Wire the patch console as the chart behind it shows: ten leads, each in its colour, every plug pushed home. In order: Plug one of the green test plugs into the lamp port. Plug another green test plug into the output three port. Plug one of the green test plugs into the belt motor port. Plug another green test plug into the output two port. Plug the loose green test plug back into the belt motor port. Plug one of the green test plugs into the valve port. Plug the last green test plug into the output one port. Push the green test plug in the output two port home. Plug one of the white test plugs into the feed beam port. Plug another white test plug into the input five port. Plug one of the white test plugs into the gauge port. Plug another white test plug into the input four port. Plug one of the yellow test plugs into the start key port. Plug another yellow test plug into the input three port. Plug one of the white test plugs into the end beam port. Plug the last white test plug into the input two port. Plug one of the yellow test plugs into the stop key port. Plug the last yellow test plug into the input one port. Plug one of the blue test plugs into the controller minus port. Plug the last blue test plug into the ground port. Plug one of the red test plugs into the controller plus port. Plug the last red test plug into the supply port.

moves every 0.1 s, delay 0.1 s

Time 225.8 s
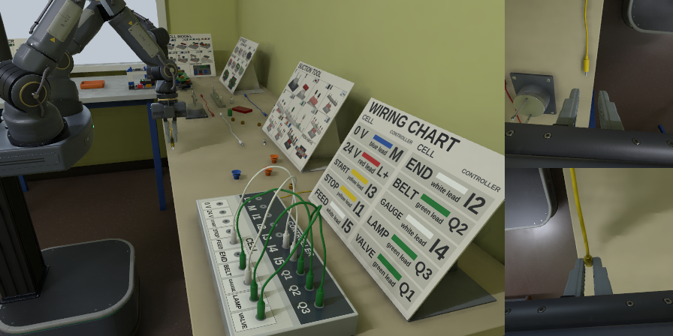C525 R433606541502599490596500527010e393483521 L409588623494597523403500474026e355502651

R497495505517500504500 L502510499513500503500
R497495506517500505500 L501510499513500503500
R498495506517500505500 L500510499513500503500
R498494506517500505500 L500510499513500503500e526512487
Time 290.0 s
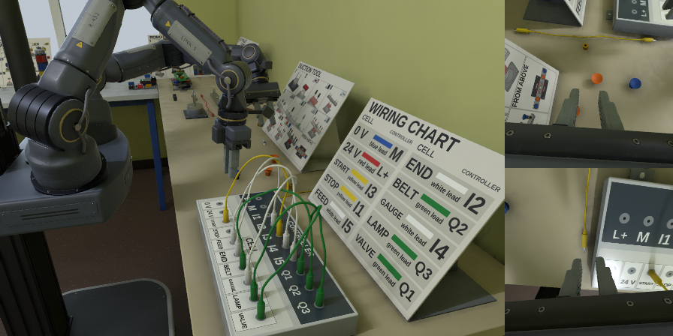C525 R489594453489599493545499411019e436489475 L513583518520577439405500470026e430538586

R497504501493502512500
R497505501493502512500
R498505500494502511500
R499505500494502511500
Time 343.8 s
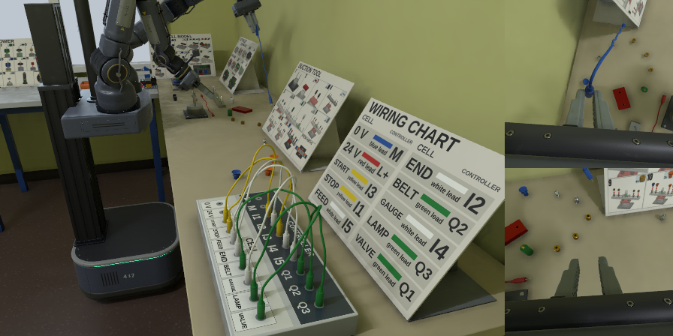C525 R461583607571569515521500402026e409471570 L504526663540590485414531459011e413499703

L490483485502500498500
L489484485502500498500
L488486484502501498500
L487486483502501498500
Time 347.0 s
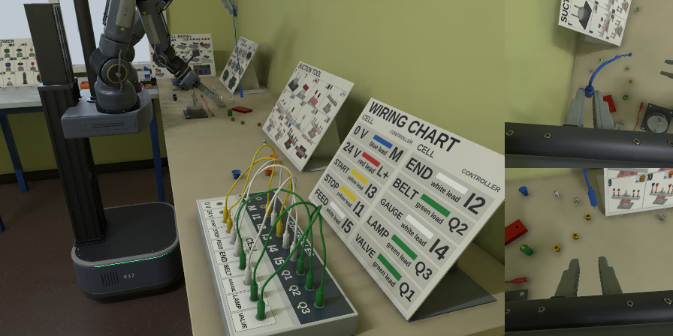C525 R461583607571569516521500402026e409471570 L483508632549587496418545465011e405485688

hold
hold
hold
hold
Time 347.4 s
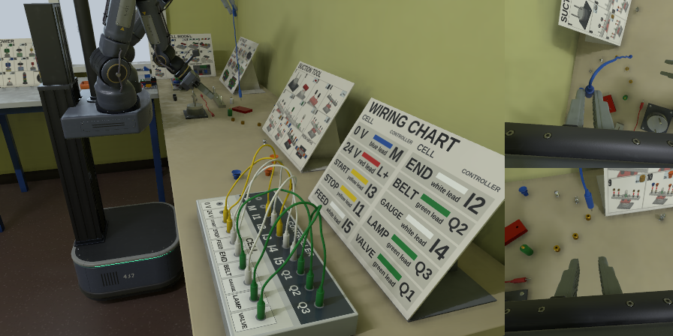C525 R461583607571569516521500402026e409471570 L483508632549587496418545465011e405485688

hold
hold
hold
hold
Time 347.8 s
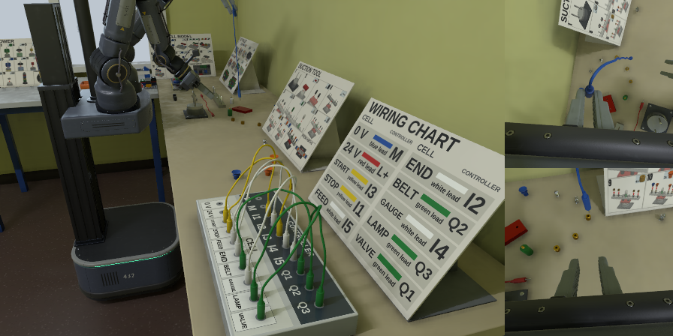C525 R461583607571569516521500402026e409471570 L483508632549587496418545465011e405485688

hold
hold
hold
hold
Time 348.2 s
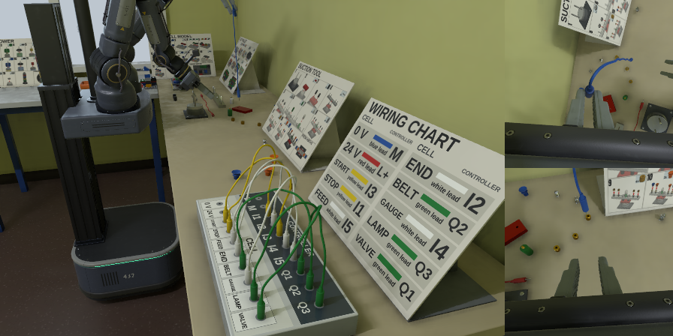C525 R461583607571569516521500402026e409471570 L483508632549587496418545465011e405485688

hold
hold
hold
hold
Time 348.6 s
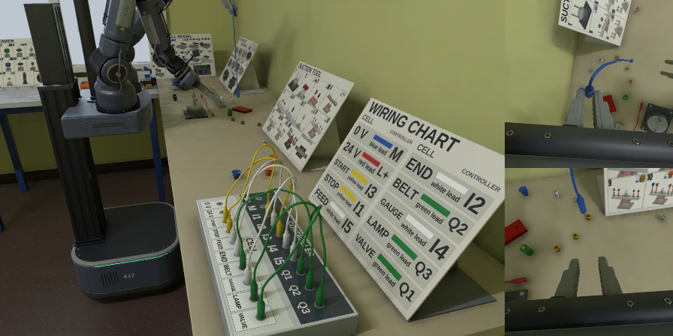C525 R461583607571569516521500402026e409471570 L483508632549587496418545465011e405485688

hold
hold
hold
hold
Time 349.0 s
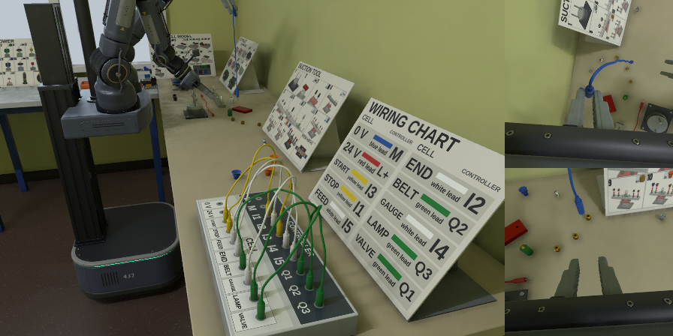C525 R461583607571569516521500402026e409471570 L483508632549587496418545465011e405485688

hold
hold
hold
hold
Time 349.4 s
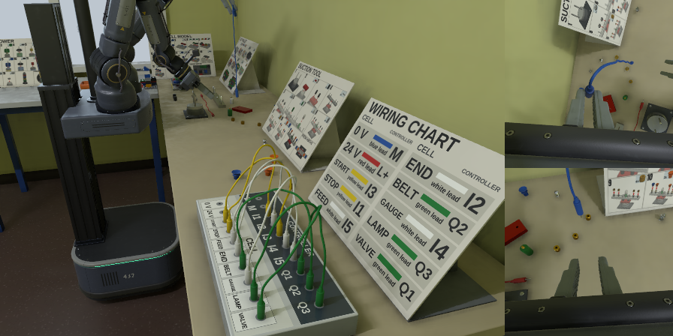C525 R461583607571569516521500402026e409471570 L483508632549587496418545465011e405485688

hold
hold
hold
hold
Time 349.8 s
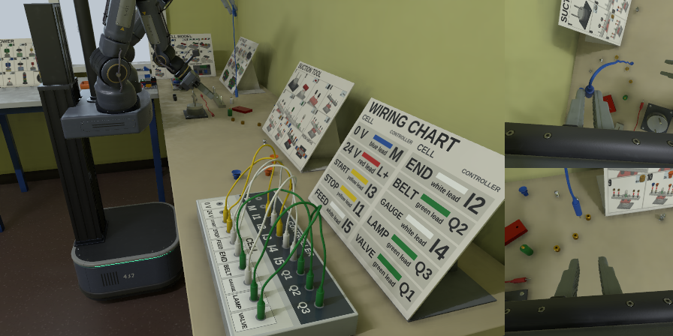C525 R461583607571569516521500402026e409471570 L483508632549587496418545465011e405485688

hold
hold
hold
hold
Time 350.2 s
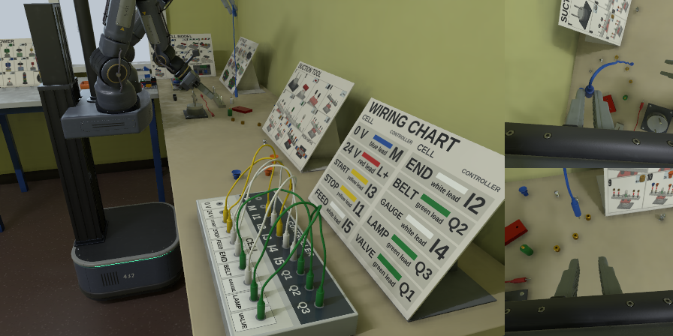C525 R461583607571569516521500402026e409471570 L483508632549587496418545465011e405485688

hold
hold
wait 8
R501499501500499500505
R503498501
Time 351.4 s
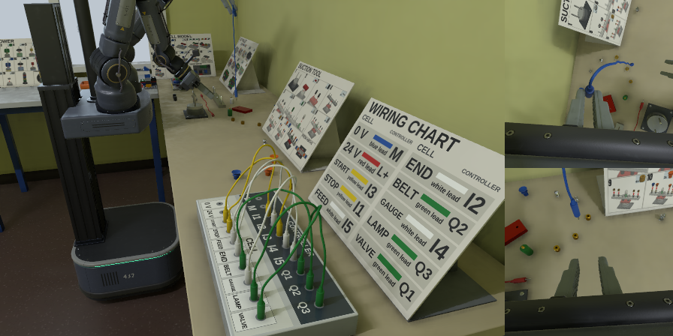C525 R461583607570569516521500402026e409471570 L483508632549587496418545465011e405485688

R507498502499498501500
R510497504498497501500
R513497505498496501505
R514497506498495501500
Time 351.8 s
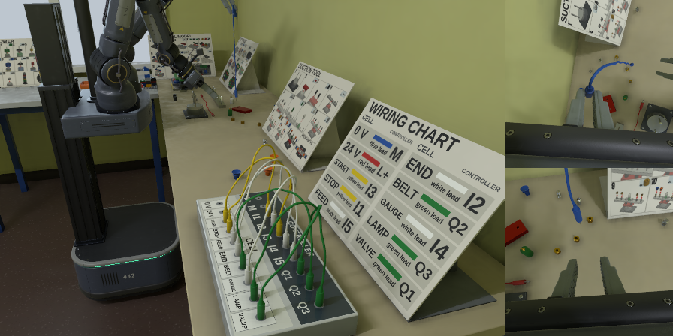C525 R465583609569570517525499403031e409471569 L483508632549587496418545465011e405485688

R514497505497495502497
R514497505497495502500
R514497506498495502500
R514498505498495501500
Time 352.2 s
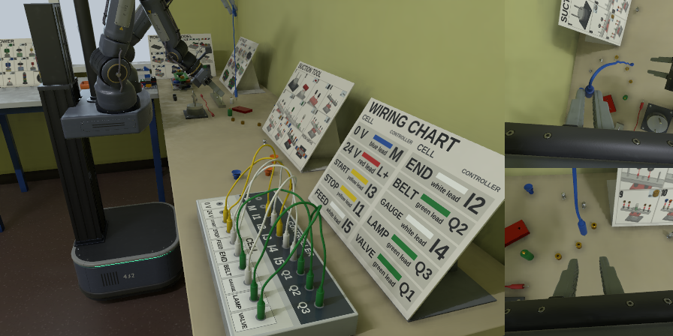C525 R472582611565573519533496406028e409471570 L483508632549587496418545465011e405485688

R513497505498495501500
R511497505498496501500
R508498505498497501500
R504499504
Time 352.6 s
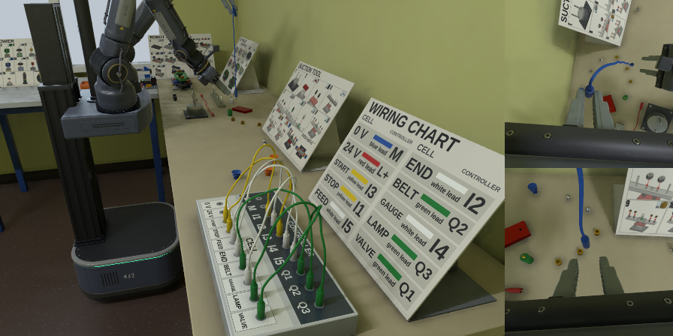C525 R477581613563575521538494408028e410471573 L483508632549587496418545465011e405485688

hold
hold
R499499500
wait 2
R499499500
R499499500500500500496
R500500501
R503501501
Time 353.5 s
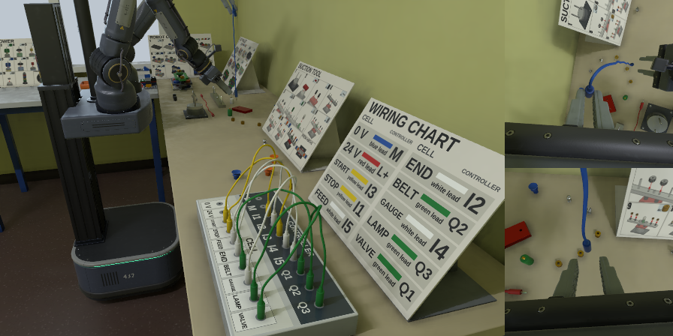C525 R477581614563575521539494408028e410471573 L483508632549587496418545465011e405485688

R505501502501500499506
R506501503501499498500 L499499500
R508502504
R508502504500500498500
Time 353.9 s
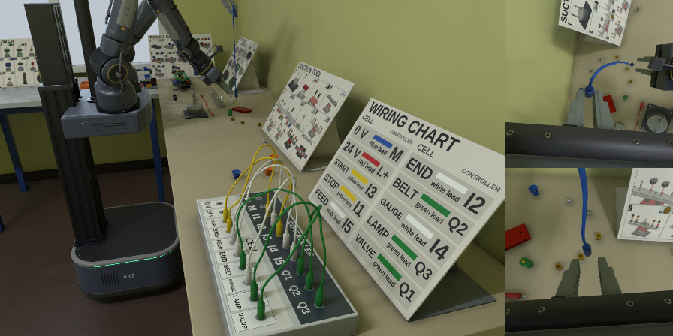C525 R480582615564574522539494408024e413472574 L483508632549587496418545465011e405485688

R507502504
R506501503501500499500
R504501502501500499500
R502500501
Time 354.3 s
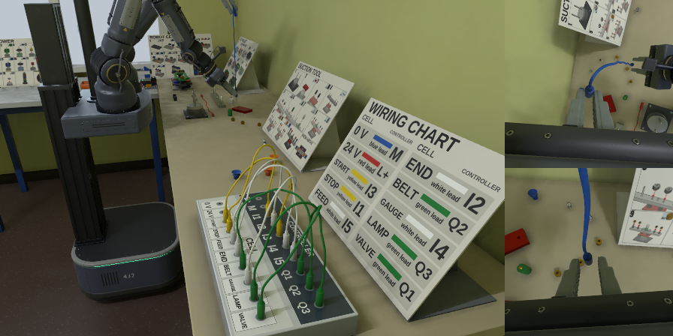C525 R483583616565573523539494408024e416474574 L483508632549587496418545465011e405485688

R500500501
hold
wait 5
R499499501
hold
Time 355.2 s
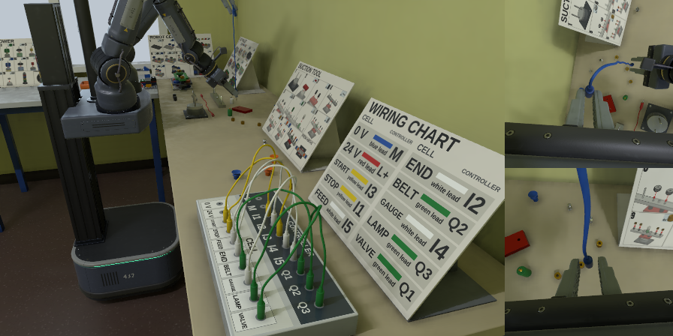C525 R484583616565572523539494408024e416474575 L483508632549587496418545465011e405485688

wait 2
R498499500500500500476
hold
R499499500
hold
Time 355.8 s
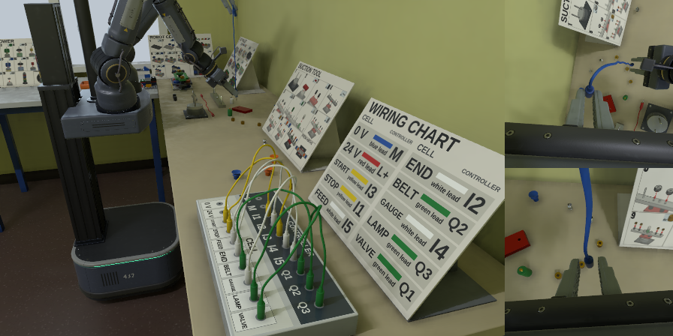C525 R484583617565572523539494408024e416474575 L483508632549587496418545465011e405485688

hold
hold
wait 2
R498499501 L500501501499501501500
R498498502 L502504502498501501500
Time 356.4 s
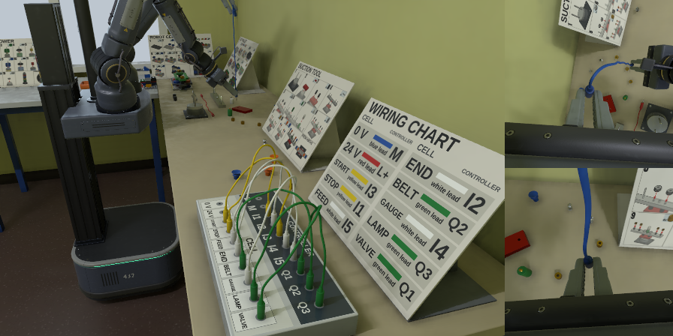C525 R484583617565572523539494408010e416474575 L483508632549587496418545465011e405486688

R497496503500499500500 L504509503497501501500
R495493504500498501500 L505514503496501502500
R493492506501498501500 L507519502495502503500
R492491507501498501500 L509523503494502503500
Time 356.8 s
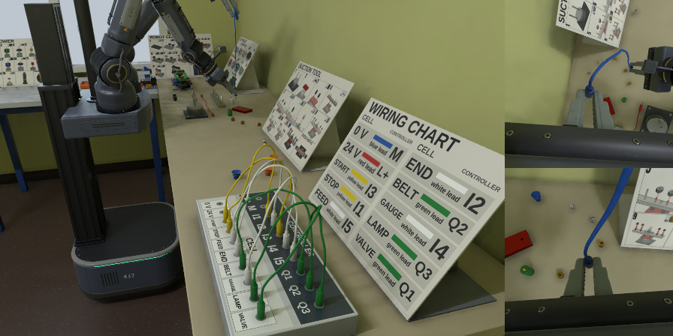C525 R483582618564573523540494409010e414473575 L485511633547588492416542465011e406487691

R492490508501498502500 L512527503492503503500e512517516
R492488508500498502500 L513529504491503503500
R492488508500498502500 L513529506491503504500
R491487508501498502500 L512529506492503504500
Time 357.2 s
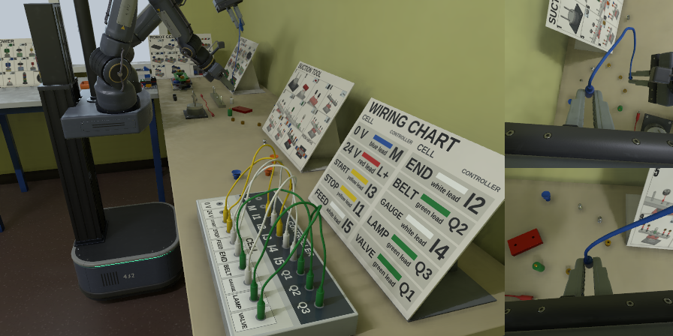C525 R480578621562574526543496410010e409470576 L490522634543588481413534464011e410493697

R491487509501498502500 L511529504491503504500
R491488509500497502500 L510529502491503504500
R491489508500497502500 L508531502491503504500e512525515
R492490507501498501500 L506533502491503504500
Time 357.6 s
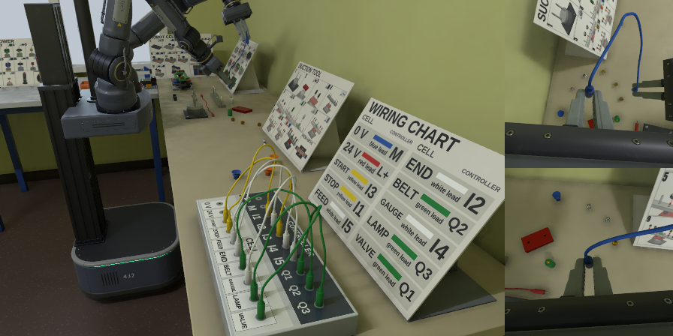C525 R476573625558576529547498411010e398467582 L496536636536587466409523464011e416504704

R494492506501499501500 L504534502491503504500
R495493505e484499518 L502535501491503504500
R497495504500499500500 L501533501491503504500
R498497502500499500500e494501509 L501532501490503504500
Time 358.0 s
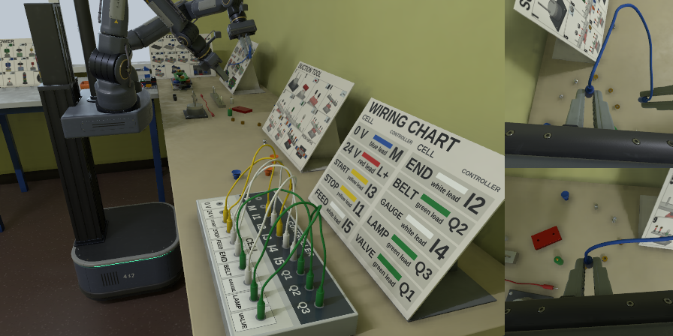C525 R474570627557577531548500412010e393466587 L498551636529584454407513466011e419514710

R499498500 L502530501491503504500
L502526501492503504500
R499499500 L501521500493502503500
L500517500495502503500
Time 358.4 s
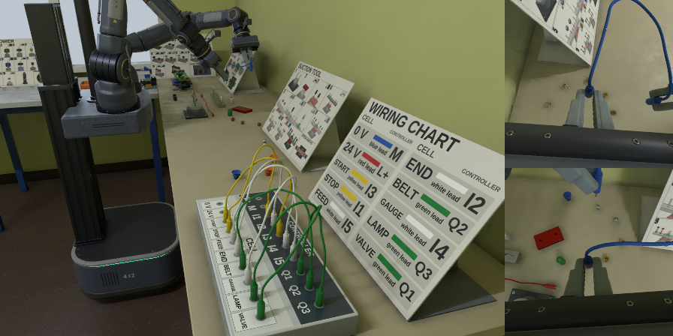C525 R474569627556577531549500413010e392466589 L499562637523579444405505469011e421523714

L499512500497501502500
L499507500498501501500
hold
L499500500
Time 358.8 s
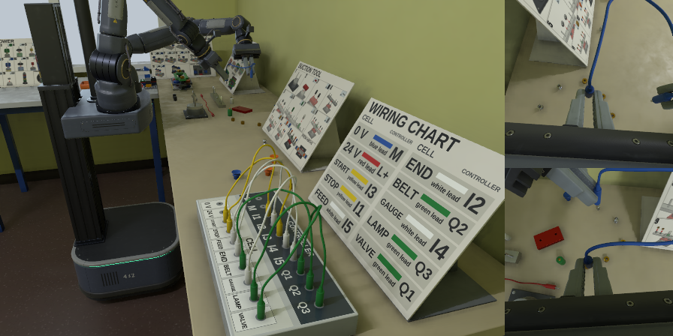C525 R474569627556577531549500413010e392466589 L499568637519577438404500471011e422529715

hold
hold
B497497500
B488490500
B475480500
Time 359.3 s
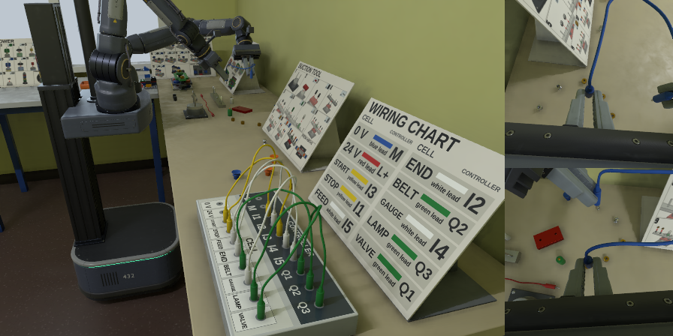C525 R473570626556577531549500413010e390466587 L498568636519576438404500471011e420529713

B464471500
B459466500
B458466500
B463470500
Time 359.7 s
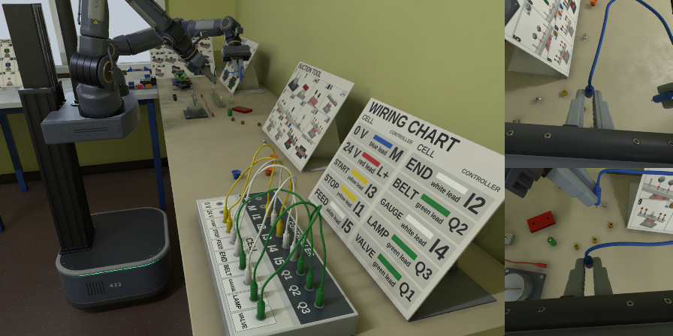C525 R460569608556576531549500413010e378466570 L485568618519577439404500471011e408528696

B474479500
B487489500
B496494500
B499492500
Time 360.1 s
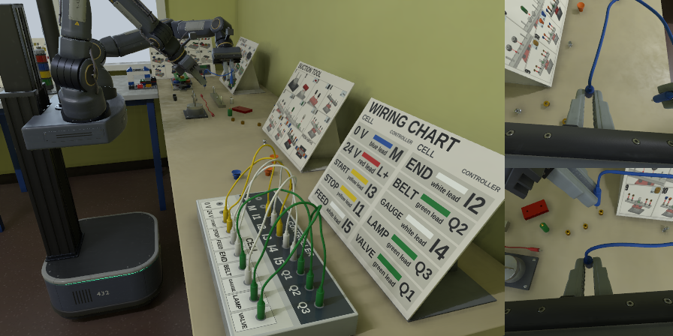C525 R455569601556577531549500413010e373466563 L480568611519577439404500471011e403529688

B498485500
B497477500
B496470500
B496464500
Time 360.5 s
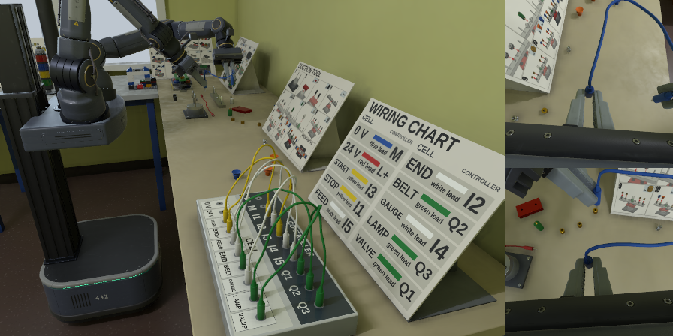C525 R456569594556577531549500413010e374466557 L481568604519576438404500471011e404529683

B495458500
B494450500
B494445500
B493441500
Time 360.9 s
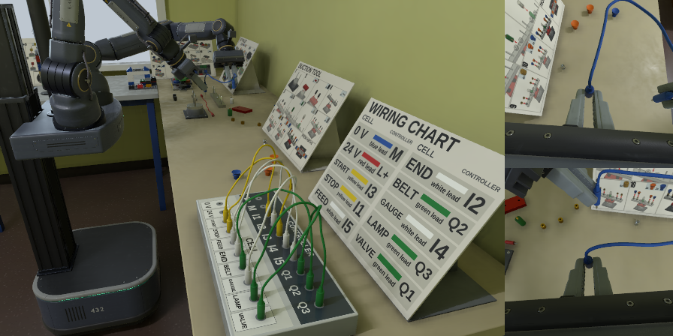C525 R459569573556577531549500413010e377466534 L484568582519577438404500471011e407529660

B493438500
B492432500
B492429499
B491427499
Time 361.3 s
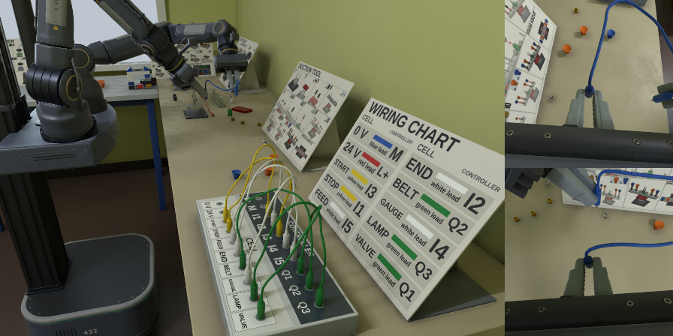C525 R462569549556577531549500413010e380466514 L488568559519577438404500471011e410529641

B491427500
B491425500
B491425500
B491423500
